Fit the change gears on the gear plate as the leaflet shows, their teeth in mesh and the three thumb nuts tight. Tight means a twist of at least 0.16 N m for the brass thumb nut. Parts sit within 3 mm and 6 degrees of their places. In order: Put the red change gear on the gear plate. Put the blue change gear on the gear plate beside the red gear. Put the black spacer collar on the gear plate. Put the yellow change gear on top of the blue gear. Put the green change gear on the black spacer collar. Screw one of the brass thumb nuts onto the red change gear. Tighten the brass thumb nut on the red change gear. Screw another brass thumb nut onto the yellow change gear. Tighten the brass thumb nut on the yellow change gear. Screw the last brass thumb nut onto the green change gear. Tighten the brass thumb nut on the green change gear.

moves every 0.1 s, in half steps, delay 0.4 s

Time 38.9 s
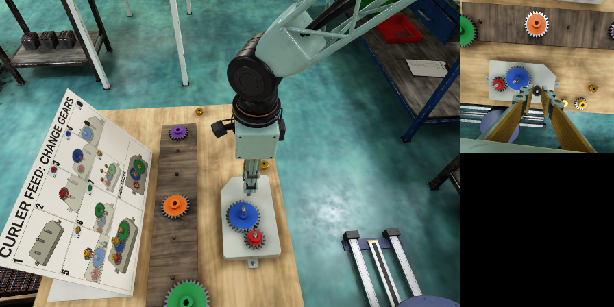C551 R512655357501600498502502600023e587487319

R500520500
R501518498
R501518498
R500516500
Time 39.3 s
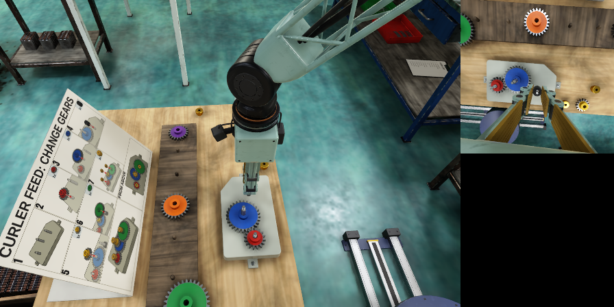C551 R512658357502600498502502600023e586489320

R500512500
R500506500
hold
R500500500
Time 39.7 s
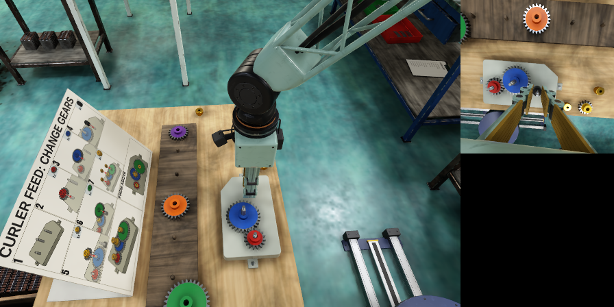C551 R512662357501600499502501600023e584491321

hold
hold
hold
hold
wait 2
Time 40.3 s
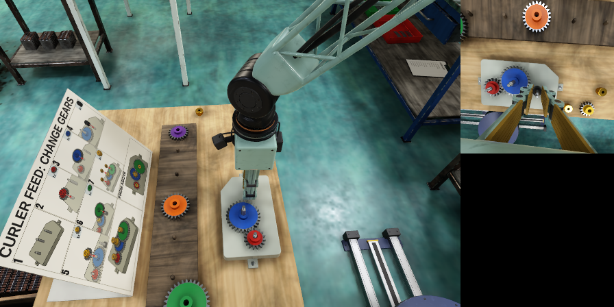C551 R512664357501600499502501600023e583492321

R500500500500500500517
hold
hold
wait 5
R500496500
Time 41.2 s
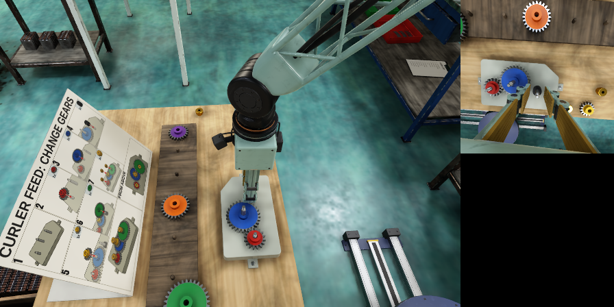C551 R512664357501600499502501600040e583492321

R500490500
R500480500
R502472501
R502462501
R500454503
R501448506
